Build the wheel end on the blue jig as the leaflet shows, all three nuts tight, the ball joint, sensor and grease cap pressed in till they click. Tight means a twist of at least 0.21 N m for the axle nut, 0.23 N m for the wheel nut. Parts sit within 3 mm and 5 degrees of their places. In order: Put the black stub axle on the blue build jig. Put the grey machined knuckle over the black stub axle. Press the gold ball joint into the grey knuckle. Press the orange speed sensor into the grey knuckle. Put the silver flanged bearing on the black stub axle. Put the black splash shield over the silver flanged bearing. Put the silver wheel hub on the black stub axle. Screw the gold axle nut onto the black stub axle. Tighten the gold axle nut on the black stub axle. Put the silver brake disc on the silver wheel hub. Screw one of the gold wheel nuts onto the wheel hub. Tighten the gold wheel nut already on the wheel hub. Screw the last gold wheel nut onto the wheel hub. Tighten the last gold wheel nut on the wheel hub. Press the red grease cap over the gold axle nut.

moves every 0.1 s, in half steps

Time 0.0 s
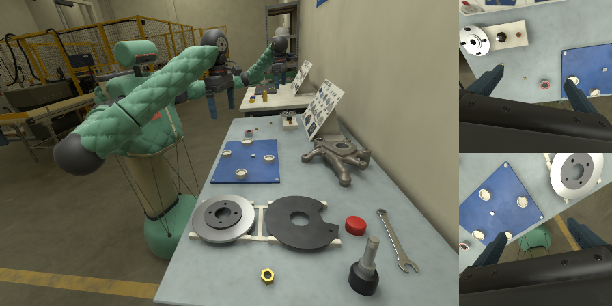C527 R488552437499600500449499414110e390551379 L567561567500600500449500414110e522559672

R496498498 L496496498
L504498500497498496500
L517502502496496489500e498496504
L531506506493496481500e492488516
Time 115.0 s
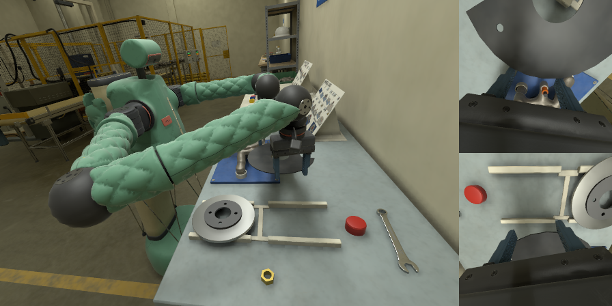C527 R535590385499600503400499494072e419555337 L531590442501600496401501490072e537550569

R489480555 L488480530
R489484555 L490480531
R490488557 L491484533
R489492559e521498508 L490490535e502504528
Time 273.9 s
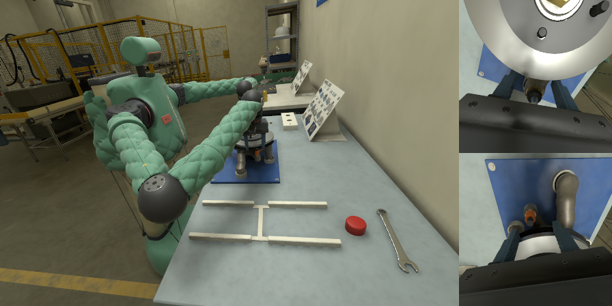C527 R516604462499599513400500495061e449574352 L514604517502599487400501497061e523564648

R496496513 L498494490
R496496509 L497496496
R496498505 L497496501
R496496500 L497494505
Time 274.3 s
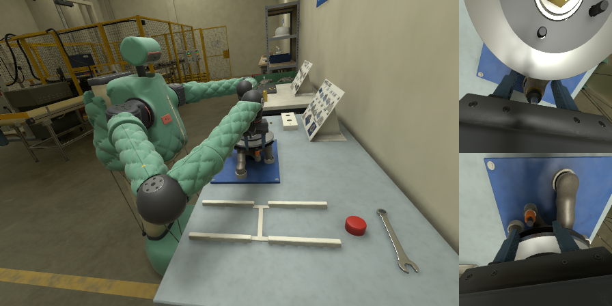C527 R516604462499599515400500495060e448574352 L514604517501599485400501496060e522564650

R496496494 L499494511
R498496490 L498496513
R500494491 L498494513
R499488493 L497488510
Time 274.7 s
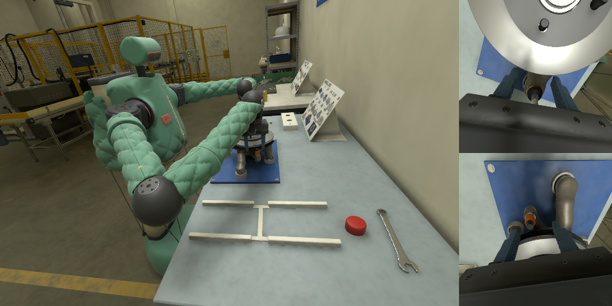C527 R516604461499599516400500494060e446575351 L514604520501599484400500496059e520565653

R500478496 L498478508
R498460499 L496460503
R499442502e515472505 L497444501
R500438500 L498440499
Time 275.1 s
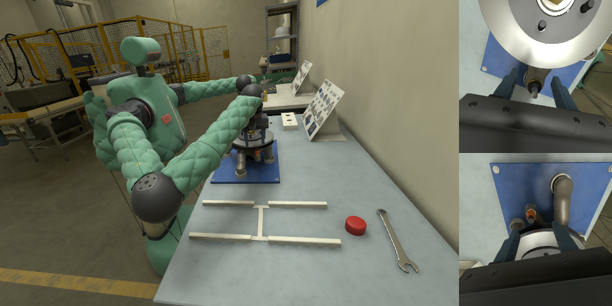C527 R516596460499599516400500494060e447570350 L514596520501599484400500496059e520561653

R502444501 L500444500
R501466503 L500464500
R499486502
hold
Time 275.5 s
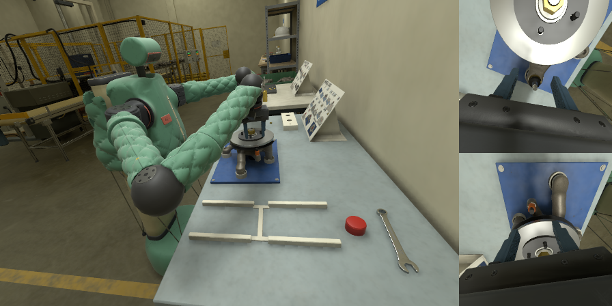C527 R516589460499599516400500494060e448567351 L514589520501599484400500496059e521557652

hold
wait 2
L496498500
R497498501
hold
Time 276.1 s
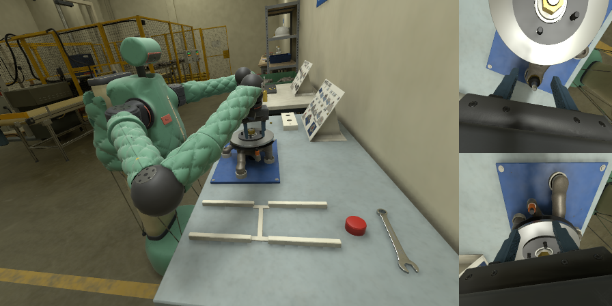C527 R516589460499599516400500494060e448567351 L514589520501599484400500496059e521557652

hold
hold
R507498486498496499512 L501498512500492500476
R520500467498494499500 L505498527502484501500e488498521
R530500452497492501500 L506500538503476504500
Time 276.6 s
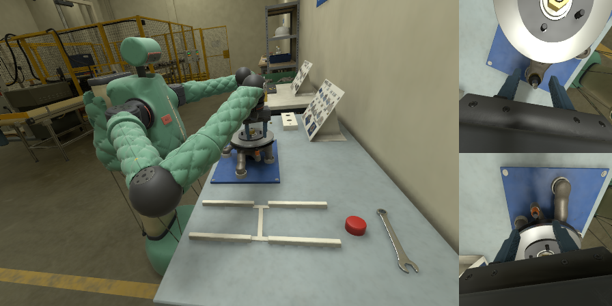C527 R519589456499599515400500492068e447567350 L515589523501599485400500490041e520557654

R535498441496490500500 L508502544503470504500
R538498434496488498500 L509500546504468502500
R537500436496488498500 L510500545504470502500
R541500433496488498500 L511500545504468502500
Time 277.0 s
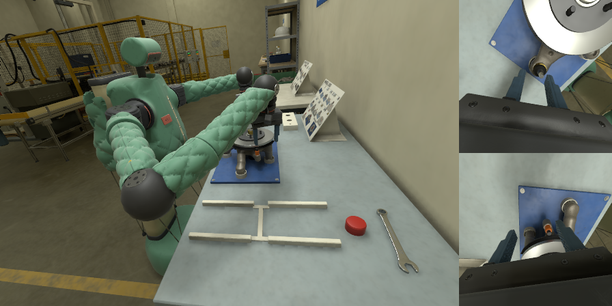C527 R527590442497599513401500483072e443567348 L517590532502599487405498468035e514556663

R543500434495490497500 L511502545503468504500
R543500434495490497500 L509502546503468504500
R542500436496488498500e502494501 L509500546504468502500e475496533
R541500433496488498500 L509500546504468502500
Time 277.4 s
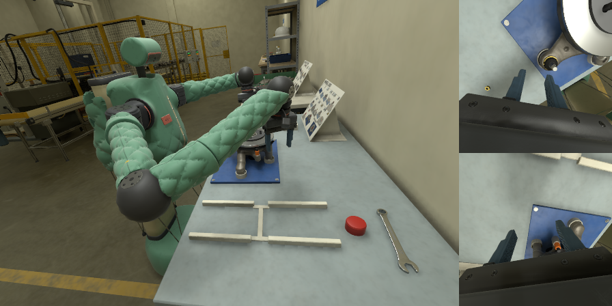C527 R537590428497599510403500475072e441566347 L520591542503599490416497446035e508556671

R541500433495490497500 L509500546505468503500
R542502436495490497500 L508502544505470503500
R546500436496488498500 L509502546504468502500
R545500438496488498500 L509502546503468504500
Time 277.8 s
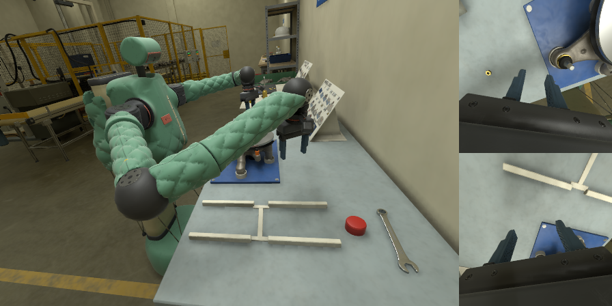C527 R547591413498600507406500467072e442566347 L522591552503600494431498427035e502556678

R543498438495488497500 L509500546503468504500
R542498436495490497500 L509500546504468502500
R540496435496490498500 L509500546504468502500
R539498437496488498500 L509500546504470502500
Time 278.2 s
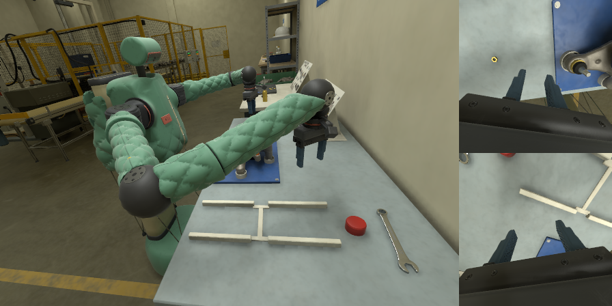C527 R556592399498600504409500459072e444565348 L524592562502600497451498413035e495556685

R540500435495488497500 L509502546504470502500e476498522
R540502439495490497500 L508506544503468504500
R541506438495490497500 L508512544503468504500
R539514441496488498500 L509522546502468501500
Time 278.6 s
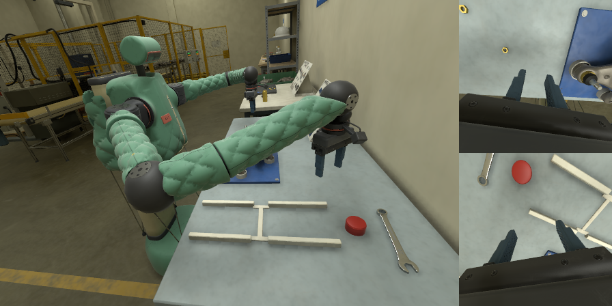C527 R565593386499600501413499451072e447563350 L526594572500600499473499404035e488556691

R538522445496488498500 L511530547502468501500
R532532451498492499500 L510534549500468500500
R531542453498494499500 L510538549501468498500
R530552457498492499500 L508540548501468498500
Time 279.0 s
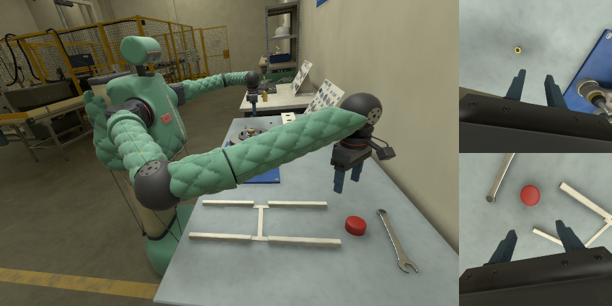C527 R573600374499600500416499446072e450565352 L529602582500600500497500400035e479558697

R526556459498492499500 L508540548500468500500
R518544471 L509540546500468500500
R511526481501498498500 L511544543500470500500
R504510491501498498500 L505556531500480500500
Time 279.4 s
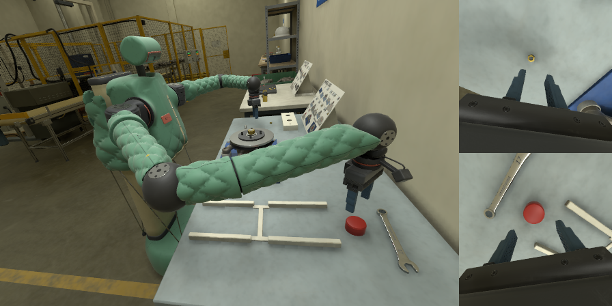C527 R578610367499600500418499442072e453568354 L531612592500600500520500402035e470560703

R499502497 L500564518501490498500
L498558508
L499538502
L500516500
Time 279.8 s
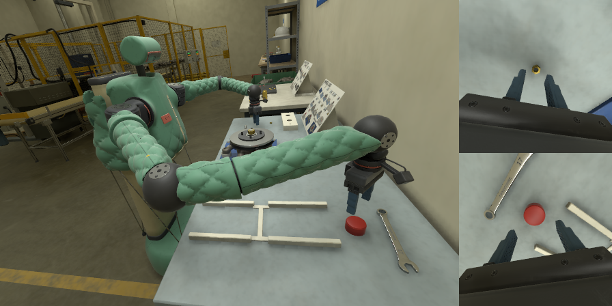C527 R578610367499600500419499442072e453568354 L531624595500600500525500403035e468563704

L498502499
hold
hold
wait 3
R496498498 L499496497
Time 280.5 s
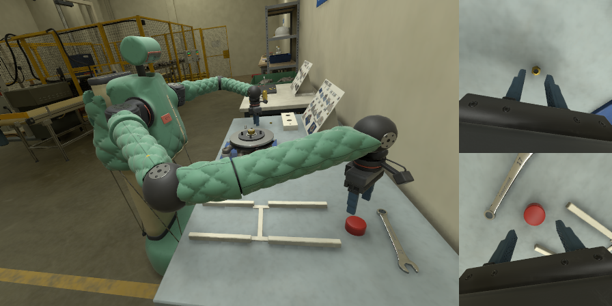C527 R578610367499600500419499442072e453568354 L531625595500600500525500403035e468563704

hold
hold
R498496499
L497498501
L497504501
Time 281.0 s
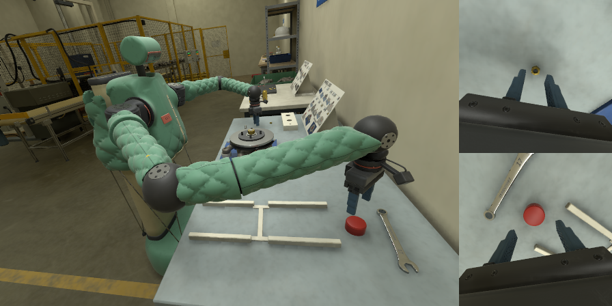C527 R578610367499600500419499442072e453568354 L531625595500600500525500403035e468563704

L498510499
L498514499
L496518498e511502496
L496520498
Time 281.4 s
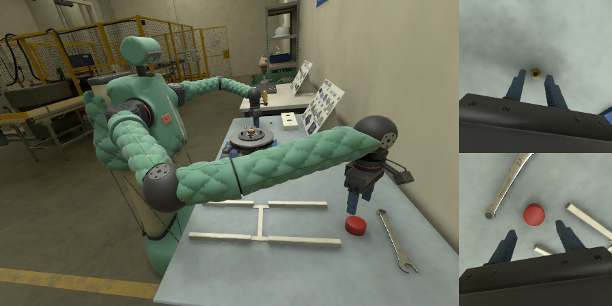C527 R578610367499600500419499442072e453568354 L531629594500600500525500403035e468564703

L498518499
L496514500
L496510500
hold
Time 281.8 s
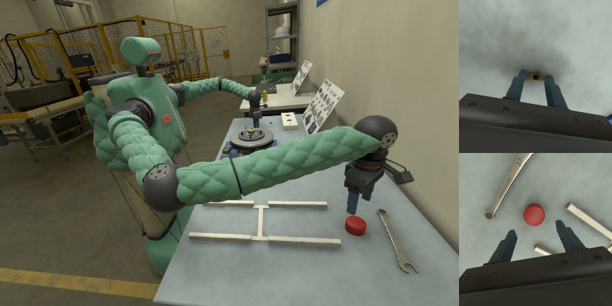C527 R578610367499600500419499442072e453569354 L531632594500600500525500403035e469564703

hold
hold
L498498499500500500464
hold
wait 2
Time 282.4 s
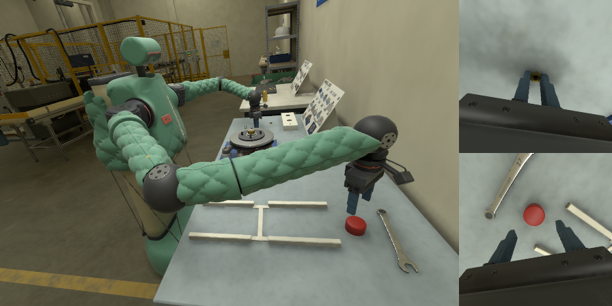C527 R578610367499600500419499442072e453569354 L531632594500600500525500403016e469565703

hold
hold
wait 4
L497472501
L496446500498498499500
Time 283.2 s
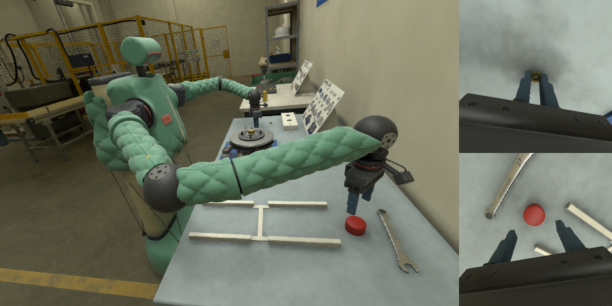C527 R578610367499600500419499442072e453569354 L531629595500600500525500403016e468564703

L495426496
L495418487500498500500
L493420472502494501500
L492428456500488500500e550484471
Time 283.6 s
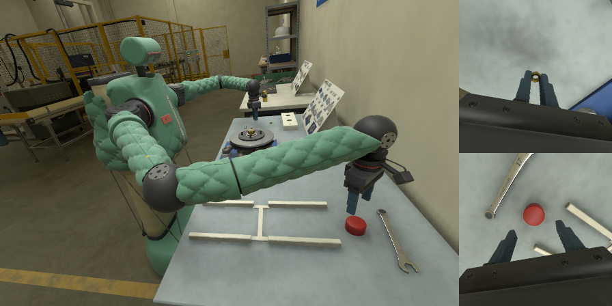C527 R578610367499600500419499442072e453569354 L530613590501600500529500404016e470561703

L490434442500486500500
L489440435500484500500
L489442430499484502500
L488440428499484502500
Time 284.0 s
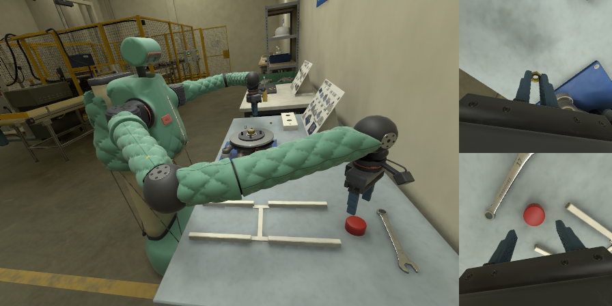C527 R578610367499600500419499442072e453569354 L528600576500600500540500408016e482558695

L487442430500484500500
L487444430500484500500
L484448426500484500500e571480436
L484454423500484500500
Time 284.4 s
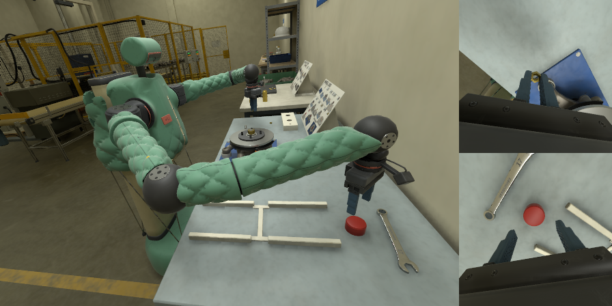C527 R578610367499600500419499442072e453569354 L525589560500600500551500414016e496554683

L483468421500484500500
L485480415498486499500
L487488416498486499500e563490419
Re515498510 L486492413500484500500
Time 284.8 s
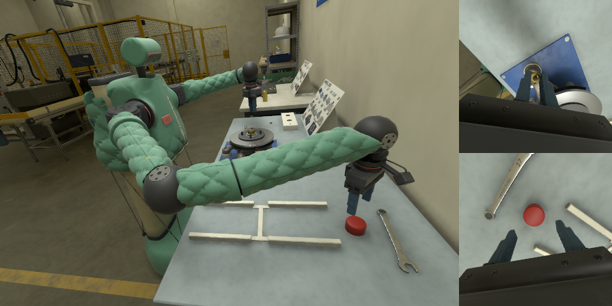C527 R578611367499600500419499442072e453569354 L523585542500600500561500420016e510550667

L486494413500484500500
L485494411498486499500
L484496408498486499500
L484494408498486499500
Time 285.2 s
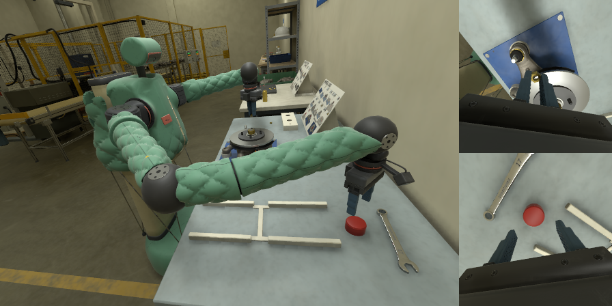C527 R578611367499600500419500442072e452568354 L520585521500600500569500428016e523547648

L485496411500484500500
L483498414500484500500
L484506426498486499500
L487516443498490499500
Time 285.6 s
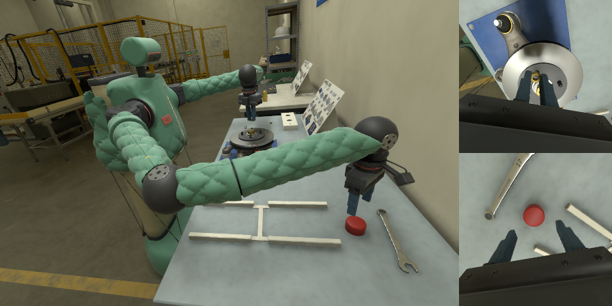C527 R578611366499600500419500442072e453568354 L517586503500600501577500436016e531546629

L492526470e513516464
L497528492
L498518504
hold
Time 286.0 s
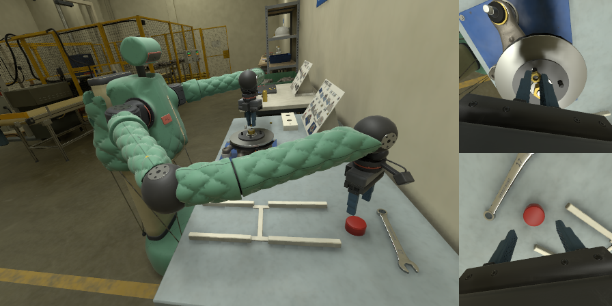C527 R578610367499600500419499442072e452567354 L517591501500600500577500437016e532548625

hold
L497496501
hold
hold
hold
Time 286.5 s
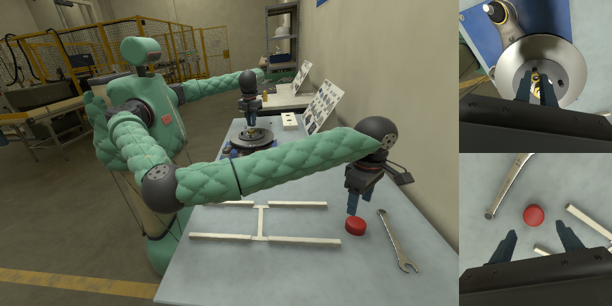C527 R578611366499600500419500442072e452567354 L516591501500600500577500437016e532548625

L499498506
hold
hold
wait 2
L496500503
